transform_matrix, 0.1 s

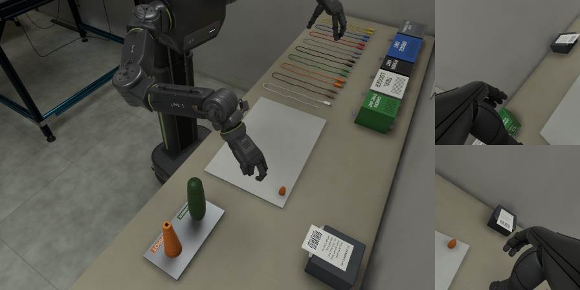R 673 -341 186, 1 5 -100, 100 -4 1, 48, tips 13 9 104, 20 70 105, 5 70 105, -8 34 55, -18 33 50. L 566 107 371, 0 0 -100, -100 0 0, 81, tips 13 10 103, 18 -89 104, 3 -90 105, -11 -90 102, -24 -88 86. Base. Camera 951 -752 828, -47 47 -75, 71 70 0
right matrix: 0.037 0.999 0.009 0.673 0.998 -0.038 0.050 -0.341 0.051 0.007 -0.999 0.186; gripper: 0.048; thumb: 0.013 0.009 0.104; index: 0.020 0.070 0.105; middle: 0.005 0.070 0.105; ring: -0.008 0.034 0.055; little: -0.018 0.033 0.050
left matrix: 0.001 -1.000 -0.002 0.566 -1.000 -0.001 0.002 0.107 -0.002 0.002 -1.000 0.371; gripper: 0.081; thumb: 0.013 0.010 0.103; index: 0.018 -0.089 0.104; middle: 0.003 -0.090 0.105; ring: -0.011 -0.090 0.102; little: -0.024 -0.088 0.086
base: 0.000 0.000 0.000

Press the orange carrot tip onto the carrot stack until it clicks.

right matrix: 0.081 0.997 0.010 0.701 0.995 -0.081 0.051 -0.287 0.051 0.006 -0.999 0.150; gripper: 0.049
left matrix: 0.001 -1.000 -0.001 0.566 -1.000 -0.001 0.001 0.107 -0.001 0.001 -1.000 0.371
